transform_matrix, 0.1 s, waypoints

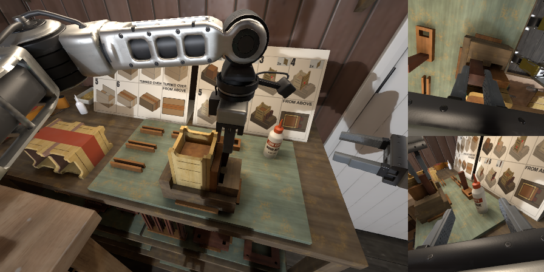R 474 -223 145, 41 89 -20, 91 -42 0, 75. L 405 34 162, 0 0 -100, -100 -1 0, 23. Base. Head 14 42. Camera 121 21 432, 72 18 -67, 24 -97 0
right matrix: 0.083 0.909 0.408 0.474 0.186 -0.416 0.890 -0.223 0.979 0.003 -0.204 0.145; gripper: 0.075
left matrix: 0.010 -1.000 0.005 0.405 -1.000 -0.010 0.001 0.034 -0.001 -0.005 -1.000 0.162; gripper: 0.023
base: 0.000 0.000 0.000
head: 0.244 0.732

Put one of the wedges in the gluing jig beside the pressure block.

right matrix: 0.084 0.906 0.414 0.474 0.196 -0.423 0.885 -0.223 0.977 0.007 -0.213 0.145
left matrix: 0.011 -1.000 -0.002 0.405 -1.000 -0.011 0.000 0.033 0.000 0.002 -1.000 0.157; gripper: 0.000
base: 0.000 0.000 0.001
head: 0.235 0.726
